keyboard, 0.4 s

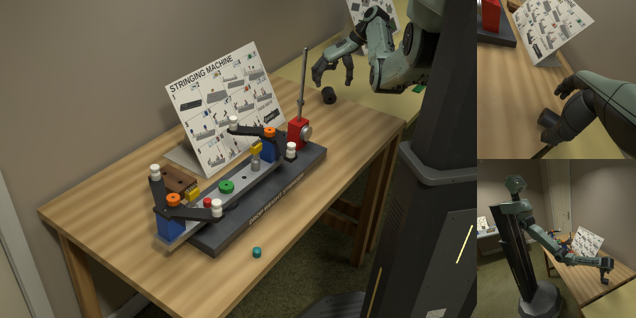R 352 801 1572, 0 100 0, -100 0 -1, 90, tips 19 2 149, 31 110 150, 8 110 150, -13 48 80. Base. Camera 895, 0 59 81, 100 -1 0

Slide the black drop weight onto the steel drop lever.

> x1 B 27 0 0.0
